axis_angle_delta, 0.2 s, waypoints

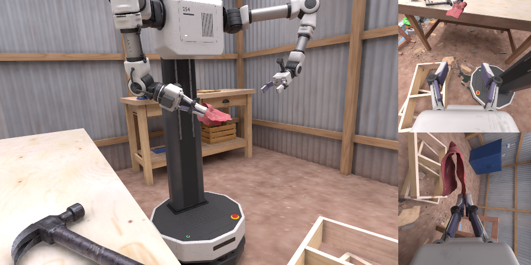R 480 -215 934, 55 71 -44, 46 18 87, 2. L 339 252 967, 15 -89 -43, -99 -17 0, 70. Camera 1146 -615 1035, -84 49 -22, 51 86 -6

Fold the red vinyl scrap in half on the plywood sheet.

right position: 1.5 -4.1 0.2; rotation: -0.74 -0.59 -0.33 12.4; gripper: 0.0
left position: 0.0 0.0 0.0; rotation: 0.34 -0.94 -0.01 0.1
